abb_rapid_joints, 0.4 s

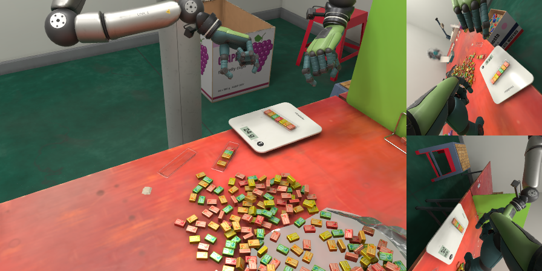R joints 41 24 -80 117 17 -52 -21, 407 95 148, 65 10 -75, -16 99 -1, 39, tips 15 9 115, 15 84 116, 6 44 74, -10 40 66, -22 39 59. L joints 25 68 -45 111 68 -38 -45, 494 292 148, 39 16 -91, -34 94 2, 39, tips 15 -10 116, 15 -85 116, 6 -43 74, -10 -40 66, -21 -39 60. Camera 1249 -231 623, -77 19 -61, 25 97 -1
T_ROB_R: MoveAbsJ [40.6,24.4,-80.0,116.9,16.8,-52.0,-20.7], vmax, fine, tool0;
T_ROB_R: g_MoveTo 39.3;
T_ROB_R: Set_thumb [15.2,9.3,115.4];
T_ROB_R: Set_index [14.8,83.7,116.2];
T_ROB_R: Set_middle [6.4,43.6,74.3];
T_ROB_R: Set_ring [-9.8,39.8,65.7];
T_ROB_R: Set_little [-21.7,38.8,59.4];
T_ROB_L: MoveAbsJ [24.7,67.5,-45.2,111.3,68.2,-38.5,-44.5], vmax, fine, tool0;
T_ROB_L: g_MoveTo 39.1;
T_ROB_L: Set_thumb [14.8,-9.8,115.6];
T_ROB_L: Set_index [14.9,-84.6,116.4];
T_ROB_L: Set_middle [6.0,-43.2,74.1];
T_ROB_L: Set_ring [-9.9,-40.1,66.0];
T_ROB_L: Set_little [-21.1,-39.0,59.6];

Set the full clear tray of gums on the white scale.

Stop;
